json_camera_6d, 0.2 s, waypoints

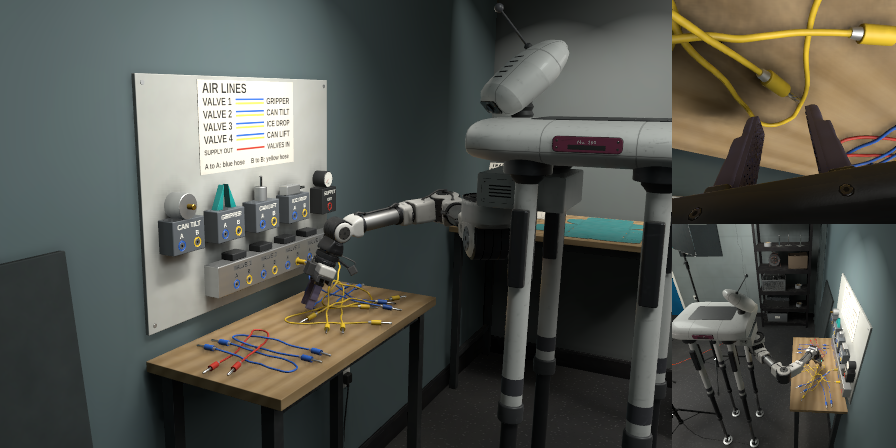R -79 222 1879, -38 92 6, 29 19 -94, 38. Base. Camera 1491, 0 -98 -19
{"arm": {"position": [-0.079, 0.222, 1.879], "rotation": [0.876, 0.340, 0.341, 0.293, 0.186, -0.938], "gripper": 0.038}, "base": [0.000, 0.000, 0.000]}

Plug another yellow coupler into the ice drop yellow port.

{"arm": {"position": [-0.099, 0.251, 1.867], "rotation": [0.891, 0.350, 0.288, 0.234, 0.189, -0.954], "gripper": 0.030}, "base": [0.000, 0.000, 0.000]}
